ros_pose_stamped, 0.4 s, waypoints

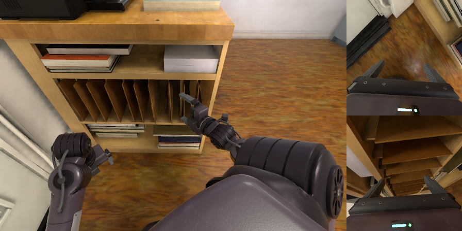R 420 -415 490, 98 -16 -15, -15 2 -99, 110. L 478 -25 391, 17 1 -98, 1 -100 -1, 110. Head -44 46. Camera 110 -57 937, 50 -48 -72, -69 -72 0
right_pose: {position: {x: 0.4199, y: -0.4147, z: 0.4903}, orientation: {x: -0.493, y: 0.575, z: -0.498, w: 0.423}}
right_gripper: {position: 0.1100}
left_pose: {position: {x: 0.4782, y: -0.0253, z: 0.3912}, orientation: {x: -0.996, y: -0.002, z: -0.088, w: 0.003}}
left_gripper: {position: 0.1100}
head: {pan: -0.767, tilt: 0.805}

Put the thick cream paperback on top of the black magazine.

right_pose: {position: {x: 0.4194, y: -0.4148, z: 0.4972}, orientation: {x: -0.492, y: 0.575, z: -0.498, w: 0.423}}
left_pose: {position: {x: 0.4781, y: -0.0253, z: 0.3980}, orientation: {x: -0.996, y: -0.002, z: -0.088, w: 0.003}}
